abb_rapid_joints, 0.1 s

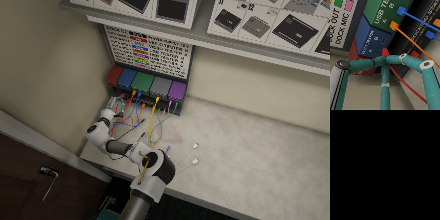R joints 87 11 -125 94 7 -66 -54, 736 109 181, 90 14 -42, -43 5 -90, 0, tips 0 -3 201, 6 4 201, -5 4 201. Torso joints 471. Base. Camera 300 -313 1097, 44 15 -88, 34 -94 1
MoveAbsJ [86.7,11.2,-124.9,94.0,7.2,-66.3,-54.5], vmax, fine, tool0;
g_MoveTo 0.0;
Set_thumb [0.0,-2.7,200.8];
Set_index [5.6,4.2,200.7];
Set_middle [-5.0,4.1,201.3];
Set_torso [470.6];
Set_base [0.0,0.0,0.0];

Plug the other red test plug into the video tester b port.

MoveAbsJ [85.5,11.2,-125.0,88.6,5.1,-61.3,-53.3], vmax, fine, tool0;
Set_thumb [0.0,6.6,197.3];
Set_index [-3.7,-2.0,196.5];
Set_middle [6.3,-3.3,196.1];
Set_base [0.1,-0.1,0.0];
